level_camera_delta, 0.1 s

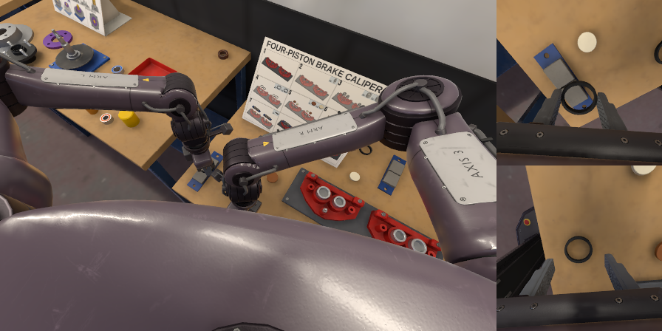R -9 634 151, 0 100 0, 54 0 84, 72. L -134 600 287, 0 100 0, 33 0 -94, 50. Base. Camera 697, 0 90 43, 100 0 0

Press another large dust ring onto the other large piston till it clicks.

R500518500500500500500 L500500500500500500492 B500500500
